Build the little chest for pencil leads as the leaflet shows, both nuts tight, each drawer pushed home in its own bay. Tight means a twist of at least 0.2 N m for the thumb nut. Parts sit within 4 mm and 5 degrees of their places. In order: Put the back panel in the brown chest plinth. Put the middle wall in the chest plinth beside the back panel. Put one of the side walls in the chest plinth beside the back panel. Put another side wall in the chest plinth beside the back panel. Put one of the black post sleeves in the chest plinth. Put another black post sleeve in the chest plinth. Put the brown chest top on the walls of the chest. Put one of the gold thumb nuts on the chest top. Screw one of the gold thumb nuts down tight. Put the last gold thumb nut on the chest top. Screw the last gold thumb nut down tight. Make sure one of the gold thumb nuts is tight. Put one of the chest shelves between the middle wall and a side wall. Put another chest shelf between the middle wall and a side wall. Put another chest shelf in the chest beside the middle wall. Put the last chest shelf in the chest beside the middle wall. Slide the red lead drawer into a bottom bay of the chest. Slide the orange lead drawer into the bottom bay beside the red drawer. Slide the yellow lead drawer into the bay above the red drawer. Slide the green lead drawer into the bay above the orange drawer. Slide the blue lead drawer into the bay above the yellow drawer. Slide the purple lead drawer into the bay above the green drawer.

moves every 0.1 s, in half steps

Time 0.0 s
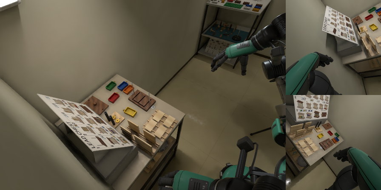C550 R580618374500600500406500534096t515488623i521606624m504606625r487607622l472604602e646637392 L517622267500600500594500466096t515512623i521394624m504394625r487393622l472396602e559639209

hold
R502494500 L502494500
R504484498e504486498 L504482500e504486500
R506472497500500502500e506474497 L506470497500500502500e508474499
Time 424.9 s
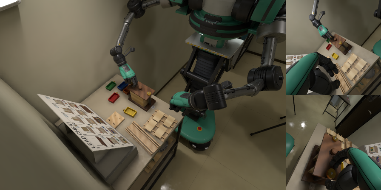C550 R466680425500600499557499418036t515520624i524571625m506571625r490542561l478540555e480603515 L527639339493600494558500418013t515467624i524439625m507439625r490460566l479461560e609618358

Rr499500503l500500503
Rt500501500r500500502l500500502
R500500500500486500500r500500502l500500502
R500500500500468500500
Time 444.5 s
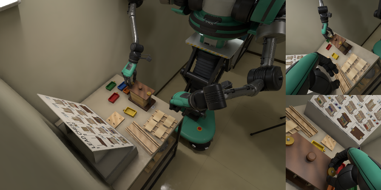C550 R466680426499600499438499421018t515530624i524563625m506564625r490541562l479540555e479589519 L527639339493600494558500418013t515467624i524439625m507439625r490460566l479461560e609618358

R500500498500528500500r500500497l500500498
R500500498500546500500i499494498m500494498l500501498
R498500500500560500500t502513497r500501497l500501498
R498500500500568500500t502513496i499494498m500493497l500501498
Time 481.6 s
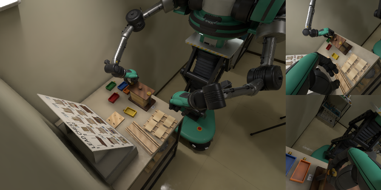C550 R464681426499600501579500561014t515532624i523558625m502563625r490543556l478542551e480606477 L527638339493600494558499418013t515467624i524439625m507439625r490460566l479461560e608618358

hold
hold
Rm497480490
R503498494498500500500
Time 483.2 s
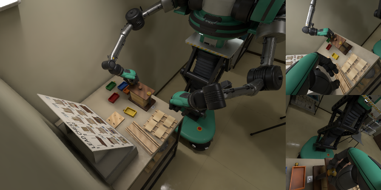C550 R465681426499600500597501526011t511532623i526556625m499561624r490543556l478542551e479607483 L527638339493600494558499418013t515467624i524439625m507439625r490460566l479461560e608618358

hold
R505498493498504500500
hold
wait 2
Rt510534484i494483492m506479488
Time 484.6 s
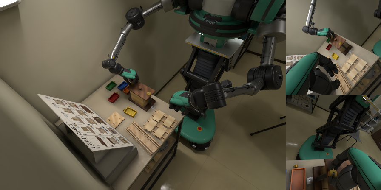C550 R465681427499600500597501523015t511530624i521558625m506564625r490543556l478542551e479607485 L527638339493600494558499418013t515467624i524439625m507439625r490460566l479461560e608618358

Ri499484493m499479489
Ri497482492m498479490
hold
Rt510536483m495481490
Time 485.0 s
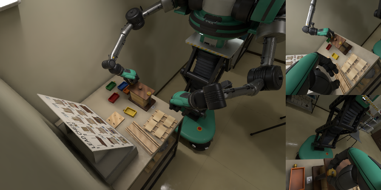C550 R465681426499600500597501523015t514531624i524558625m511564625r490543556l478542551e479607485 L527638339493600494558499418013t515467624i524439625m507439625r490460566l479461560e608618358

hold
hold
Rt506521493i497489496m500489496
Rt500502500i499498500m504500501
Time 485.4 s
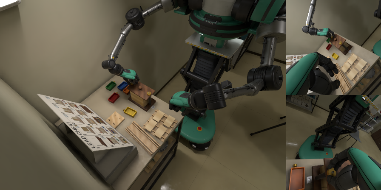C550 R465681426499600500597501523015t514531624i525559625m505563625r490543556l478542551e479607485 L527639339493600494558500418013t515467624i524439625m507439625r490460566l479461560e608618358

Rt499499500i499500500m504502501
Rt499498499i499501499m502502500
Rt500498499i499501499m501502499
Rt500498499i500501499m501502499
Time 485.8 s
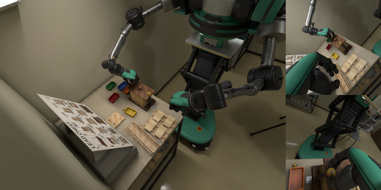C550 R465681425499600500597501522021t514528623i525562625m509567626r490543556l478542551e479607485 L527639339493600494558500418013t515467624i524439625m507439625r490460566l479461560e608618358

Rt501494501i500509500m500508500r500499502l500499501
Rt501490501i499515499m498513500r500498506l501498505
Rt501489501i499519499r500499505l500498504
Ri499509500m498504500r500499503l501498504
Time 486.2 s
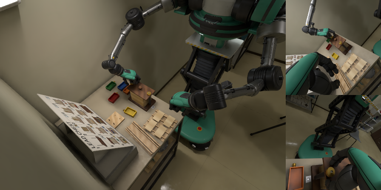C550 R465681425499600500597501522043t515519624i524576625m508578625r490541561l478540554e479607484 L527639339493600494558500418013t515467624i524439625m507439625r490460566l479461560e609618358

Rt500497500i499502501r500500502l501499504
Ri499497501r500500502l501499504
Ri500498500m499499500r500500502l500500503
Rr500500502
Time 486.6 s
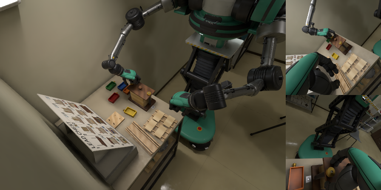C550 R465681425499600500597501523047t515516624i524578625m506578625r490541564l478539559e479607484 L527639339493600494558500418013t515467624i524439625m507439625r490460566l479461560e608618358

Rr500500502
Rr500500502
R500498500500498500500
R500494500500492500500r500499501
R502492502500484500500
R502490502500478500500
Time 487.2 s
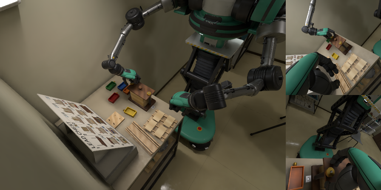C550 R465680425499600500596501529047t515516624i524578625m506578625r490540566l478539559e479606484 L527639339493600494558500418013t515467624i524439625m507439625r490460566l479461560e608618358

R502488502500472500500
R502486502502470500500
R502488500502470500500
R500492498500468500500
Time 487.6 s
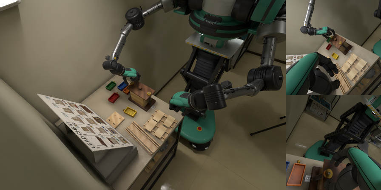C550 R466677425499600500587501549047t515516624i524578625m506578625r490540566l478539559e479605481 L527639339493600494558500418013t515467624i524439625m507439625r490460566l479461560e608618358

R500494500500468500500
R500496500502468502500
R502496500502468500500
R502496500500470500500
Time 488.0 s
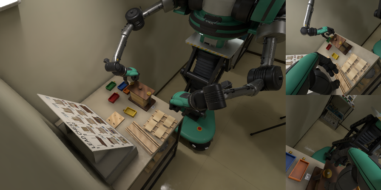C550 R466676425499600500573501569047t515516624i524578625m506578625r490540566l478539559e479604478 L527639339493600494558500418013t515467624i524439625m507439625r490460566l479461560e608618358

R500498500500470500500
R500498500500468500500
R500496502500468502500
R500494500500470502500e497484494
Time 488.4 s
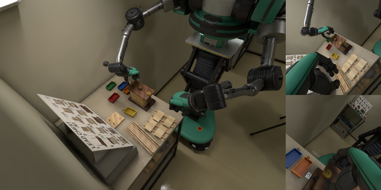C550 R466676425499600499555501584047t515516624i524578625m506578625r490540566l478539559e479603477 L527639339493600494558500418013t515467624i524439625m507439625r490460566l479461560e608618358

R500496500500472500500
R502496500500474500500e497482492
R502498500502480500500
R502498500500486500500
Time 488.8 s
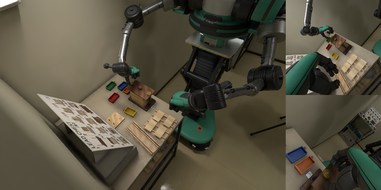C550 R466675425499600500538501593047t515516624i524578625m506578625r490540566l478539559e479600475 L527638339493600494558500418013t515467624i524439625m507439625r490460566l479461560e609618358

R500500502500492500500
hold
hold
hold
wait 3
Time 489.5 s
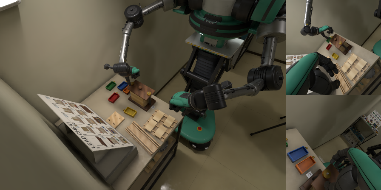C550 R466675425499600500534501594047t515516624i524578625m506578625r490540566l478539559e479599476 L527639339493600494558500418013t515467624i524439625m507439625r490460566l479461560e609618358

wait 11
R500500500500498500500m500499500
R500500500500492500500t500501500
R500500500500486500500t501511499i499495500m500495499r500500499l500500499
R500500500500476500500t500502500i500498500m500498500r500500501l501500500
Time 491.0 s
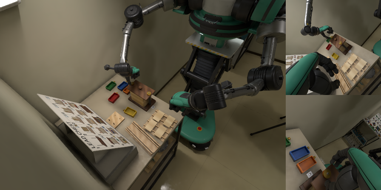C550 R466675425499600500527501596039t515521624i523575625m506575625r490540565l478539559e479599475 L527639339493600494558500418013t515467624i524439625m507439625r490460566l479461560e609618358

R500500500500470500500t501507499i500496499m500496499r500501500
R498500500500466500500t500498500i500499500m500500501r500500501l500500501
R498502500500464502500
R500504500500464502500
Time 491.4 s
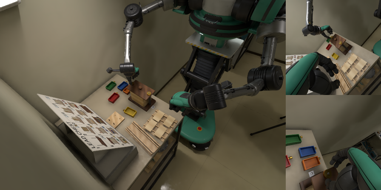C550 R465676425499600499501501600038t515521624i524574625m506574626r490540566l478539560e478598476 L527639339493600494558500418013t515467624i524439625m507439625r490460566l479461560e609618358

R500504500500464500500
R500502500502464500500
R500502500500464500500
R498504500500464500500
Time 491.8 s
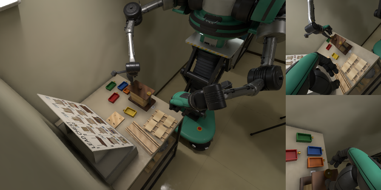C550 R465677425499600499474501596038t515520624i523574625m506574626r490540566l478539560e478597477 L527639339493600494558500418013t515467624i524439625m507439625r490460566l479461560e609618358

R498504500500464500500
R500508500500466502500
R500514500500466502500
R500514498500470500500
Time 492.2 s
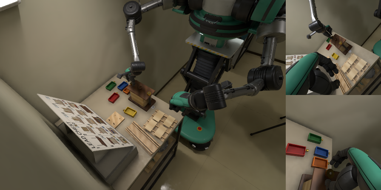C550 R465679425499600499449500586038t515520624i523574625m506574626r490540566l478539560e477596479 L527639339493600494558500418013t515467624i524439625m507439625r490460566l479461560e609618358

R502510498500474500500
R500506500500480500500
R500504502500486500500
R500502500
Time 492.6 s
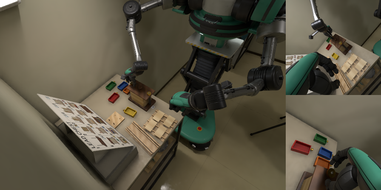C550 R465680425499600499438500579038t515520624i523574625m506574626r490540566l478539560e477596481 L527639339493600494558500418013t515467624i524439625m507439625r490460566l479461560e609618358

hold
hold
Rt500502500i500498500m500496499
Rt500504500i500495500m500494499
hold
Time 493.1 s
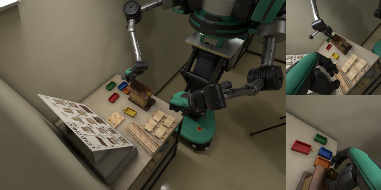C550 R465680425499600499438500579032t515523624i523571625m506570625r490540566l478539560e477596481 L527639339493600494558500418013t515467624i524439625m507439625r490460566l479461560e609618358

Rt500503500i500495500m500495500
Rt500503500i500495500m500496500
Ri500495500m500496500
Rt500503500i500495500m500496500
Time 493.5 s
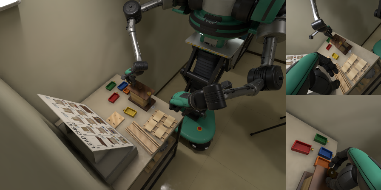C550 R465681425499600499438500579024t515526624i523565625m506565625r490540566l478539560e477596481 L527639339493600494558500418013t515467624i524439625m507439625r490460566l479461560e609618358

Rt500503500i500495500m500496500
Rt500503500i500495500m500501500
Rt500503500i500495500m500501500
Rt500504499i500497499m500497499r500500499
Rt501518495i498491497m500490497r500500497l501500498
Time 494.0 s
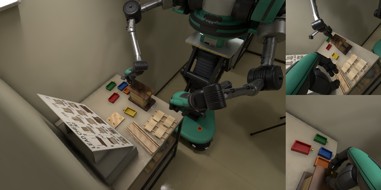C550 R465680425499600499438500579019t515528624i524561626m506564625r490540566l478539560e477596481 L527639339493600494558500418013t515467624i524439625m507439625r490460566l479461560e609618358

Rt502520494i498490496m500489496
Rt502523492i498488495m499489495r500500497l501501497
Rt502523491i498487495m499488495r500500497l501500497
R502500500500506500500i498488495r500500497
R502498502500514500500r500500497l500500498
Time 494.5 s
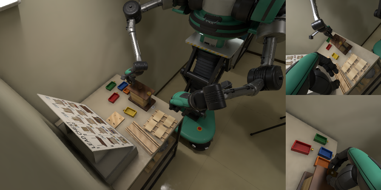C550 R465681425499600499440500580015t516531623i524560625m506563625r490540562l479539556e477596480 L527639339493600494558500418013t515467624i524439625m507439625r490460566l479461560e609618358

R502498502500522500500r500500497l500500498
R502498502500528500500t502524491i497487495m500487494l500500498
R502498502500532500500t504528489i497486495m499485493r500501497l500501498
R502500502500532500500t505531487i497485494m499483492l500501498
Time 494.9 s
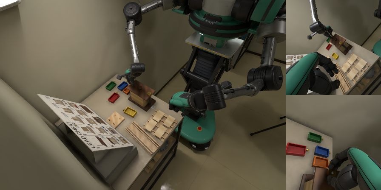C550 R465681425498600499456500590015t513531623i523559625m506563625r490540559l479540553e478597478 L527639339493600494558500418013t515467624i524439625m507439625r490460566l479461560e609618358

R504500502500532500500t507533485i497484493m499481491
R504498503500532498500r500501499l500501499
R504498503500530498500t510533485i498486494l500501499
R506498501500528500500
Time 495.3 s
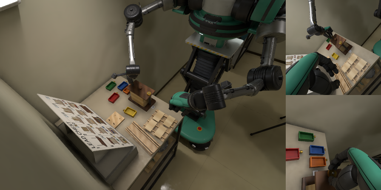C550 R464681425499600499478500597014t509531623i523557624m508564625r490541557l478541552e479599476 L527639339493600494558500418013t515467624i524439625m507439625r490460566l479461560e609618358

R506498501500524500500t513533485r500501499l500501499
R506498501500518500500t514533485m497479490
R506498501500510498500
Rt515532485m496478489r499501500
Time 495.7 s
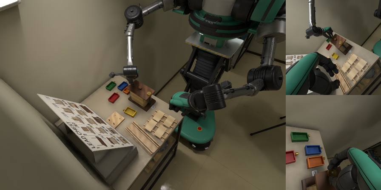C550 R464681425499600500490500599014t509532623i525556624m510565626r490542556l478542551e479600475 L527639339493600494558500418013t515467624i524439625m507439625r490460566l479461560e608618358

R506500501500502500500
Rt517533485m496477489
hold
Rt516532485i495485493m498479489
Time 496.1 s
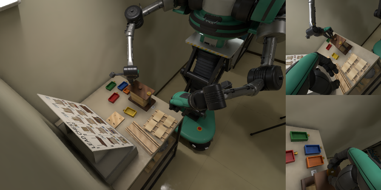C550 R465681425499600500490500600015t513531623i527559625m511564625r490543556l478542551e479600475 L527639339493600494558500418013t515467624i524439625m507439625r490460566l479461560e609618358

R498498500
hold
hold
hold
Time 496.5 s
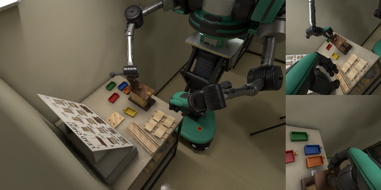C550 R465680425499600500490500599015t513532623i525559625m508564625r490543556l478542551e479600475 L527639339493600494558500418013t515467624i524439625m507439625r490460566l479461560e609618358

Rt515533484i495482492
hold
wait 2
Rt516533484
hold
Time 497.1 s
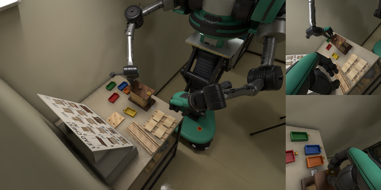C550 R465680425499600500490500599015t514531623i525559625m507564625r490543556l478542551e479600475 L527639339493600494558500418013t515467624i524439625m507439625r490460566l479461560e609618358

hold
hold
hold
hold
R500500502500510500500
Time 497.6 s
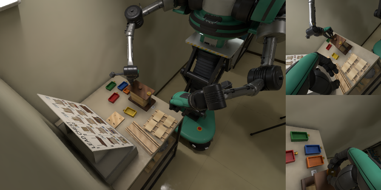C550 R465680425499600499490500600015t514531623i525559625m507564625r490543556l478542551e479600475 L527639339493600494558500418013t515467624i524439625m507439625r490460566l479461560e609618358

R500500502500516500500
R502500502500522500500
R502500502500528500500
R502500500500532498500
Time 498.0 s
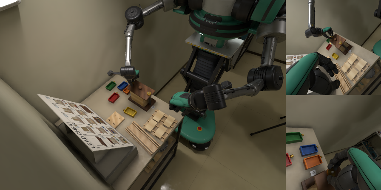C550 R465680425498600500507500600015t514531623i525559625m508564625r490543556l478542551e479601475 L527639339493600494558500418013t515467624i524439625m507439625r490460566l479461560e609618358

R502500500500532498500
R504500500500530498500t508532485i495480492m498476488
R505496491498526500500t491514493i497485494m498483493
R505496487498522500500t491514493
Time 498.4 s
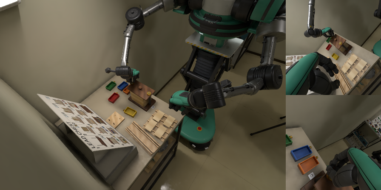C550 R465681427499600501528500596000t528549617i525555624m504555623r490543556l478542551e480602475 L527638340493600494558499418013t515467624i524439625m507439625r490460566l479461560e608618358

R502496486498516500500t492516492i496484493m501486494
R502498486498508500500
R503498488t493516492i495483493m502484493
Rt493516492i495482493
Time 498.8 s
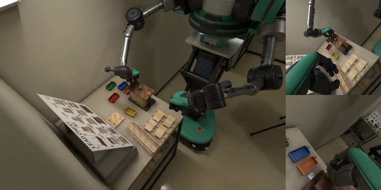C550 R465681427499600501533500594000t527550618i524554625m500555624r490543556l478542551e480603475 L527638339493600494558499418013t515467624i524439625m507439625r490460566l479461560e609618358

Rt493516491
Rt493517491i495482492m504484492
Rt493518490
Rm502482491
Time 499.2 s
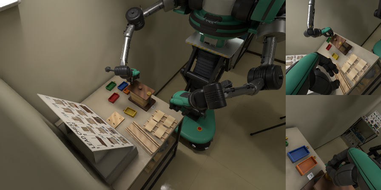C550 R466680427499600501533499594000t529549618i529553625m510556625r490543556l478542551e480603475 L527638339493600494558499418013t515467624i524439625m507439625r490460566l479461560e609618358

Rt492520489i491483493m495481490
Rt492521489
Rt493520489i493481491m499481489
Ri501479490
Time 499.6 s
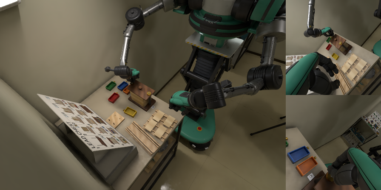C550 R465681427499600501533499594000t526552618i521555626m505554625r490543556l478542551e480603475 L527638340493600494558499418013t515467624i524439625m507439625r490460566l479461560e608618358

Rt495518489m499482490
Ri496478490
hold
Rm499482490
Ri494477490
Rt493519489
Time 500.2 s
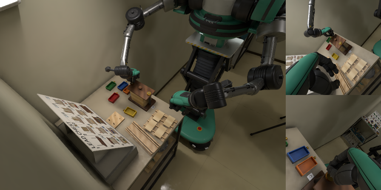C550 R466681427499600501533499594000t527552619i524556627m505554625r490543556l478542551e480603475 L527638340493600494558499418013t515467624i524439625m507439625r490460566l479461560e609618358

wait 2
Rt497519489i495478490m499482490
Rt496511494i496483493m500487493r500500501l500499501
Rt492490503i500502499m500504498r500500502l501498504
Rt489470506i501516499m500519500r500498506l501499505
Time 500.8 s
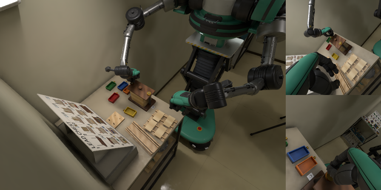C550 R466680427499600501533500594000t527552618i523558627m508557624r490542558l478540553e480603475 L527638339493600494558499418013t515467624i524439625m507439625r490460566l479461560e609618358

Rt488463506i502520499m500519500l501499505
Rt486456506i501516499m499520501r500499503l500499503
Rt485451505i500509499m499510500r500500502l500500502
Rt485449504m499504500r500500502l500500502
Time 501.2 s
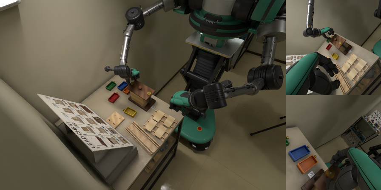C550 R465680426499600500533501594049t513513624i524576625m506578625r490541563l478540557e480602474 L527638339493600494558500419013t515467624i524439625m507439625r490460566l479461560e609618358

Rt495478500
Rt503506501r500500502
Rt505515502r500500502l500500501
Rt504514501
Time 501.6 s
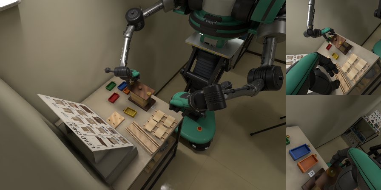C550 R465681425499600500533500594051t514511624i524577625m507578625r490541565l478540559e480603474 L527639339493600494558500418013t515467624i524439625m507439625r490460566l479461560e609618358

Rr500499501
Rl501499501
hold
R500498498
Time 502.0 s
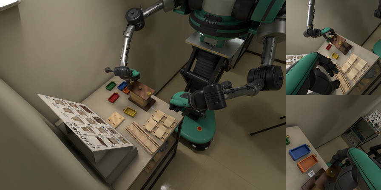C550 R465681425499600500533501594047t515516624i524577625m507578625r490540566l479539560e480603474 L527639339493600494558500418013t515467624i524439625m507439625r490460566l479461560e609618358

R500496500
R502492500
R502486500
R502482500
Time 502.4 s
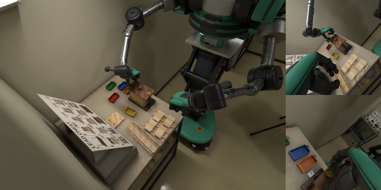C550 R465678425499600500533501594047t515516624i524577625m507578625r490540566l479539560e480602474 L527639339493600494558500418013t515467624i524439625m507439625r490460566l479461560e609618358

R502480502500502500500
R502482502
R500486500
R500492500
